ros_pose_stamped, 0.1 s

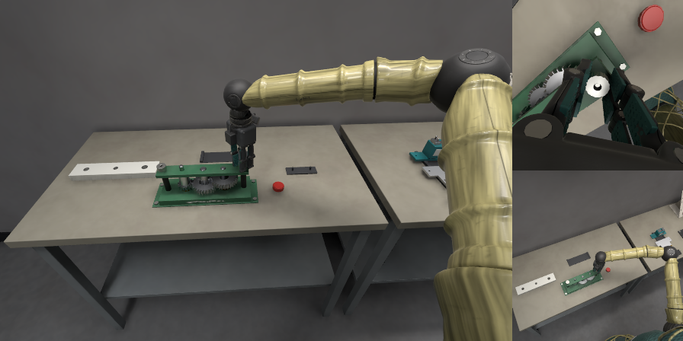R 768 -141 136, 1 0 -100, -92 -40 -1, 27. Base. Head -14 40. Camera 133 -21 647, 74 -19 -65, -25 -97 0
pose: {position: {x: 0.7683, y: -0.1406, z: 0.1358}, orientation: {x: -0.837, y: 0.547, z: -0.005, w: 0.001}}
gripper: {position: 0.0266}
base: {forward: 0.0000, left: 0.0000, turn_left: 0.000}
head: {pan: -0.253, tilt: 0.703}

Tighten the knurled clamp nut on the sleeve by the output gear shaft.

pose: {position: {x: 0.7664, y: -0.1416, z: 0.1374}, orientation: {x: -0.831, y: 0.557, z: -0.005, w: 0.001}}
gripper: {position: 0.0439}
head: {pan: -0.251, tilt: 0.703}
